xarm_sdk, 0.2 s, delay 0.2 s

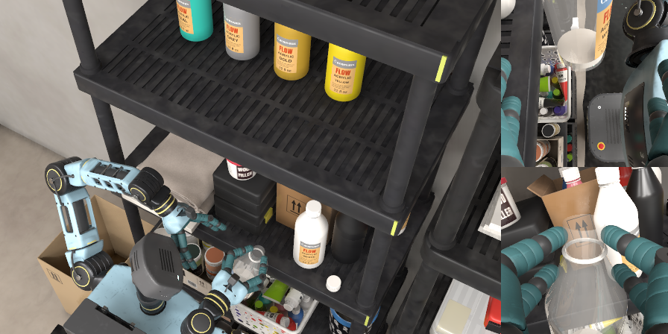R 218 -208 1210, 100 -7 -5, -8 -96 -26, 25, tips 18 -21 130, 19 21 131, -19 32 131, -19 -31 131. L 218 -57 1141, 0 -71 -70, -100 3 -3, 112, tips 18 66 131, 19 -66 131, -19 -66 131, -19 66 131. Camera -454 -626 2593, 52 33 -79, 51 -86 -2
right.set_servo_cartesian([218.1, -207.6, 1210.1, -101.3, -74.4, -83.3])
right.set_gripper_position(190)
right.move_thumb(18.1, -20.5, 130.5)
right.move_index(18.6, 20.7, 130.8)
right.move_middle(-18.6, 32.1, 130.8)
right.move_ring(-18.6, -30.9, 130.8)
left.set_servo_cartesian([218.3, -56.6, 1141.1, -177.6, -45.5, -93.4])
left.set_gripper_position(850)
left.move_thumb(18.5, 65.8, 131.1)
left.move_index(18.6, -65.9, 131.0)
left.move_middle(-18.6, -66.0, 131.3)
left.move_ring(-18.6, 66.0, 131.1)

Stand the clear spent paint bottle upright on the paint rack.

right.set_servo_cartesian([244.4, -233.0, 1273.9, 69.6, -63.3, -245.4])
right.set_gripper_position(77)
right.move_thumb(18.3, -5.5, 125.3)
right.move_index(18.6, -2.2, 120.9)
right.move_middle(-18.6, 7.4, 123.9)
right.move_ring(-18.6, -8.5, 124.9)
left.set_servo_cartesian([218.1, -56.3, 1141.1, -177.7, -45.5, -93.4])
left.move_thumb(18.5, 66.2, 131.5)
left.move_index(18.6, -66.7, 131.3)
left.move_middle(-18.6, -66.6, 131.8)
left.move_ring(-18.6, 66.6, 131.3)
